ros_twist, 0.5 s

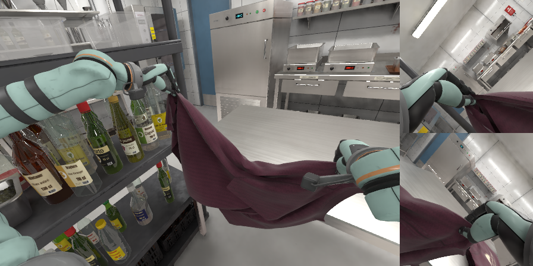R 540 8 234, 40 5 -92, 91 12 40, 0, tips 13 37 102, 17 49 105, 5 48 105. L 499 410 389, 60 -2 -80, -80 3 -60, 0, tips 12 -30 106, 18 -40 105, 3 -39 106. Base. Head 38 20. Camera 179 59 504, 65 58 -49, 60 -79 -13

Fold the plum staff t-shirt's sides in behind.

right_twist: {linear: {x: -0.013, y: -0.004, z: 0.164}, angular: {x: 0.04, y: -0.33, z: -0.07}}
right_gripper: {position: 0.000}
right_thumb: {thumb_x: 0.000, thumb_y: 0.000, thumb_z: 0.000}
right_index: {index_x: 0.000, index_y: 0.000, index_z: 0.000}
right_middle: {middle_x: 0.000, middle_y: 0.000, middle_z: 0.000}
left_twist: {linear: {x: 0.005, y: -0.021, z: -0.127}, angular: {x: 0.00, y: 0.06, z: -0.10}}
left_gripper: {position: 0.000}
left_thumb: {thumb_x: 0.000, thumb_y: 0.000, thumb_z: 0.000}
left_index: {index_x: -0.002, index_y: -0.001, index_z: -0.002}
left_middle: {middle_x: 0.000, middle_y: 0.000, middle_z: 0.000}
cmd_vel: {linear: {x: 0.000, y: 0.000}, angular: {z: 0.000}}
head: {pan: 0.00, tilt: 0.00}
